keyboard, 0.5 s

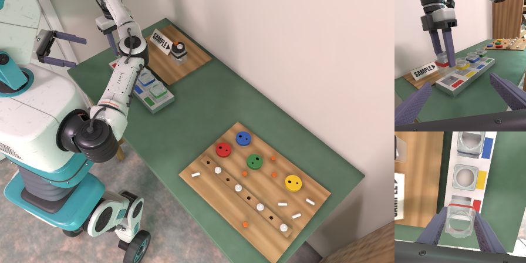R -314 886 973, 0 100 0, -77 0 -64, 55. L -489 878 941, 97 21 -10, -10 0 -100, 128. Base. Camera 996, 0 84 54, 100 0 0

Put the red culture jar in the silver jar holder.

R> d1 f21 x6
